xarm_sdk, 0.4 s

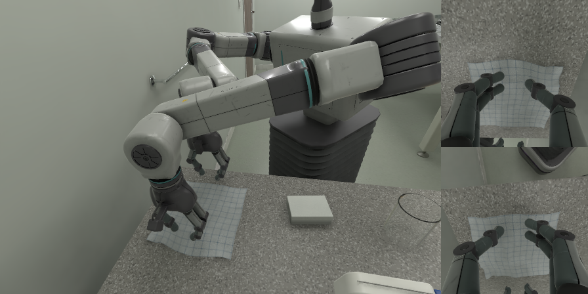R 604 97 933, 0 0 -100, -69 73 0, 34, tips 0 -26 146, 12 25 147, -12 25 147. L 738 223 931, 0 0 -100, 68 -73 0, 34, tips 0 26 146, 12 -25 147, -12 -25 147. Camera 775 530 1354, -36 -72 -59, -85 51 -10
right.set_servo_cartesian([604.1, 97.4, 932.7, -179.9, 0.0, -136.7])
right.set_gripper_position(229)
right.move_thumb(0.0, -26.0, 145.6)
right.move_index(11.5, 25.1, 146.6)
right.move_middle(-11.5, 25.1, 146.6)
left.set_servo_cartesian([738.4, 222.9, 931.1, -179.9, 0.1, 43.2])
left.set_gripper_position(229)
left.move_thumb(0.0, 26.2, 145.9)
left.move_index(11.5, -24.9, 146.8)
left.move_middle(-11.5, -24.9, 146.8)

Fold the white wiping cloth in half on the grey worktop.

right.set_servo_cartesian([614.4, 101.2, 892.5, -179.8, 0.2, -136.2])
right.set_gripper_position(232)
right.move_thumb(0.0, -26.3, 145.7)
right.move_index(11.5, 25.5, 147.1)
right.move_middle(-11.5, 25.5, 147.1)
left.set_servo_cartesian([740.5, 221.2, 891.1, -180.4, -0.2, 43.7])
left.set_gripper_position(228)
left.move_thumb(0.0, 26.1, 145.9)
left.move_index(11.5, -24.6, 146.9)
left.move_middle(-11.5, -24.6, 146.9)
